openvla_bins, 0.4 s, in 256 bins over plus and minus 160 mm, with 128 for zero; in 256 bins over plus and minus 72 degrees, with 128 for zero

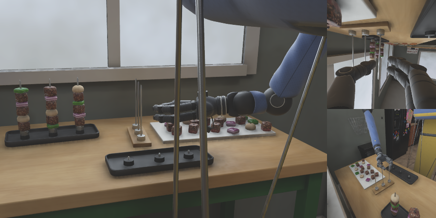R -10 5 1114, -99 8 11, -9 25 -96, 28, tips 0 -25 177, 15 25 178, -15 25 178. Camera 414, 2 -97 -26

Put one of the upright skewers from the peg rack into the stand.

122 133 140 129 124 132 28 128 132 128 128 129 128 128 129 128
